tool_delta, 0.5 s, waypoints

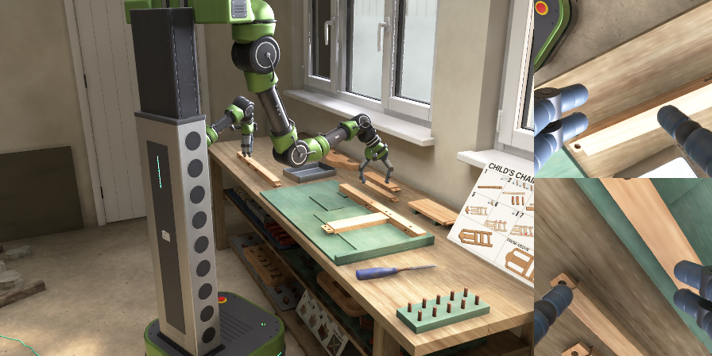R 412 675 1924, -1 100 -1, -98 -1 19, 75, tips 0 -47 145, 12 45 147, -12 45 147. L -106 634 2252, -1 100 0, 18 0 98, 51, tips 0 34 145, 12 -34 147, -12 -33 146. Base. Camera 774, -1 32 95, 100 3 0

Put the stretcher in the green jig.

R359484521501500437501t500502500i500498500m500498500 L500500500500500500501t500501500i500500500m500500500 B500500500
